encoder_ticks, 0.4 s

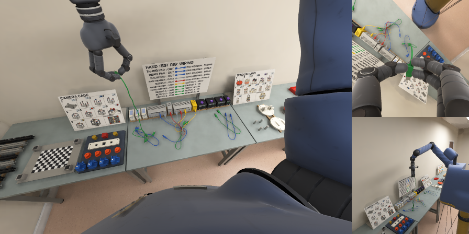R joints 133 11 -103 111 -70 37 63, 586 119 606, 0 1 -100, -63 78 0, 7, tips 0 -17 158, 15 11 160, -15 14 160. Torso joints 866. Base. Head -12 52. Camera 132 -19 875, 60 -13 -79, -21 -98 0
3556,2173,875,3311,1256,2467,2767,7,0,-17,158,15,11,160,-15,14,160,866,0,0,2048,1912,2639

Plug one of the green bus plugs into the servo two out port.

3596,2175,867,3291,1253,2513,2846,0,0,-11,156,15,7,158,-15,10,158,867,0,0,2048,1912,2639
